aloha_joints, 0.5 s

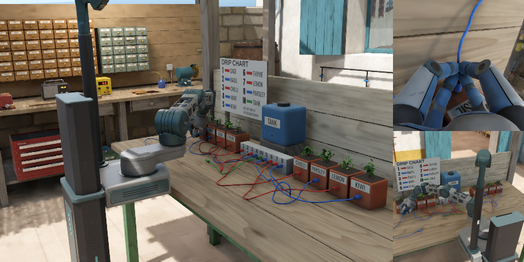R joints -9 -33 70 38 -33 41 22, 605 552 890, 3 56 -83, 67 60 43, 4, tips 0 -11 159, 12 0 160, 0 13 159, -12 0 159. Torso joints 593. Base. Camera -435 -1427 1466, 46 86 -24, 88 -48 -3
[-0.150, -0.568, 1.229, 0.663, -0.568, 0.721, 0.381, 0.03, 0.000, -0.011, 0.159, 0.012, 0.000, 0.160, 0.000, 0.013, 0.159, -0.012, 0.000, 0.159, 0.593, 0.000, 0.000, 0.000]

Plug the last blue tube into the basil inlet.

[-0.111, -0.628, 1.219, 0.680, -0.472, 0.690, 0.339, 0.00, 0.000, 0.002, 0.152, -0.007, 0.000, 0.149, 0.000, -0.007, 0.148, 0.006, 0.000, 0.149, 0.593, 0.000, 0.000, 0.000]
